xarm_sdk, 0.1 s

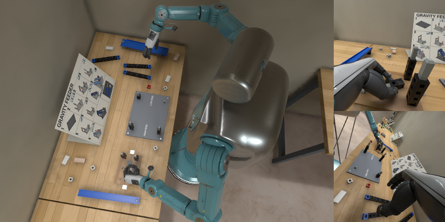R 482 -277 220, 0 0 -100, 22 98 0, 60, tips 15 9 125, 21 84 126, 4 84 125. L 356 333 25, 45 -55 -70, -77 -64 0, 8, tips 15 -28 124, 16 -59 125, 6 -43 73. Base. Camera 170 419 1282, 9 -35 -93, -93 -37 5
right.set_servo_cartesian([482.3, -276.7, 220.3, 179.9, 0.1, 167.4])
right.set_gripper_position(531)
right.move_thumb(15.2, 9.4, 124.6)
right.move_index(21.0, 84.3, 125.6)
right.move_middle(4.3, 84.4, 125.2)
left.set_servo_cartesian([356.4, 332.8, 24.8, -179.7, -45.4, -50.8])
left.set_gripper_position(70)
left.move_thumb(15.1, -28.4, 124.2)
left.move_index(15.7, -59.1, 125.2)
left.move_middle(6.5, -43.5, 72.7)
base.move(0.0, 0.0, 0.0)

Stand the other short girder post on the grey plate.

right.set_servo_cartesian([482.0, -276.5, 220.4, 179.9, 0.1, 167.4])
right.set_gripper_position(529)
right.move_thumb(15.4, 9.2, 124.2)
right.move_index(20.9, 85.0, 125.6)
right.move_middle(4.2, 84.2, 125.0)
left.set_servo_cartesian([356.4, 332.8, 26.3, -179.6, -45.4, -50.8])
left.set_gripper_position(0)
left.move_thumb(16.2, -39.6, 121.4)
left.move_index(17.5, -50.8, 122.7)
left.move_middle(6.5, -43.5, 69.9)
